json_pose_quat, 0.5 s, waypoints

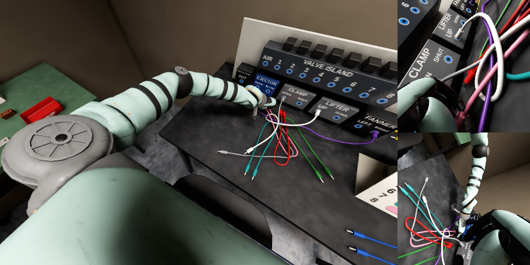R 363 -272 292, 33 -8 -94, 25 97 0, 13, tips 14 22 90, 14 58 91, 5 36 62. L 628 -22 5, 36 -3 -93, -61 75 -25, 2, tips 15 -28 90, 16 -49 92, 5 -36 57. Base. Head 30 56. Camera 99 34 540, 41 28 -87, 50 -87 -5
{"right": {"position": [0.363, -0.272, 0.292], "rotation": [0.174, 0.123, 0.977, -0.022], "gripper": 0.013, "thumb": [0.014, 0.022, 0.090], "index": [0.014, 0.058, 0.091], "middle": [0.005, 0.036, 0.062]}, "left": {"position": [0.628, -0.022, 0.005], "rotation": [0.164, -0.346, 0.921, -0.076], "gripper": 0.002, "thumb": [0.015, -0.028, 0.090], "index": [0.016, -0.049, 0.092], "middle": [0.005, -0.036, 0.057]}, "base": [0.000, 0.000, 0.000], "head": [0.522, 0.977]}

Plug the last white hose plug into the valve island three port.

{"right": {"rotation": [0.176, 0.123, 0.976, -0.021], "middle": [0.006, 0.036, 0.062]}, "left": {"position": [0.629, -0.022, 0.011], "gripper": 0.000, "thumb": [0.016, -0.037, 0.086], "index": [0.017, -0.040, 0.087], "middle": [0.005, -0.036, 0.054]}, "base": [0.000, 0.001, 0.000]}
